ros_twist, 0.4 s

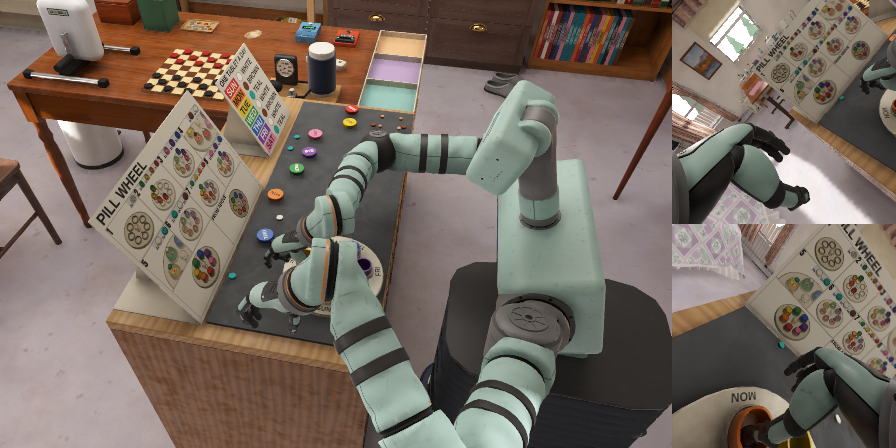R 567 69 46, 0 0 -100, 100 -7 0, 47, tips 12 -2 104, 12 81 105, 5 36 62. L 510 300 209, 0 0 -100, -100 7 0, 45, tips 13 -11 105, 18 -69 106, 3 -68 105. Camera 325 713 881, 15 -68 -72, -98 -22 1

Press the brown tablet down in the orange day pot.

right_twist: {linear: {x: 0.007, y: 0.005, z: -0.017}, angular: {x: 0.00, y: 0.00, z: 0.00}}
right_gripper: {position: 0.047}
right_thumb: {thumb_x: 0.000, thumb_y: 0.000, thumb_z: 0.000}
right_index: {index_x: 0.000, index_y: 0.000, index_z: 0.000}
right_middle: {middle_x: 0.000, middle_y: 0.000, middle_z: 0.000}
left_twist: {linear: {x: 0.000, y: 0.000, z: 0.000}, angular: {x: 0.00, y: 0.00, z: 0.00}}
left_gripper: {position: 0.046}
left_thumb: {thumb_x: 0.000, thumb_y: 0.000, thumb_z: 0.000}
left_index: {index_x: 0.000, index_y: 0.000, index_z: 0.000}
left_middle: {middle_x: 0.000, middle_y: 0.000, middle_z: 0.000}
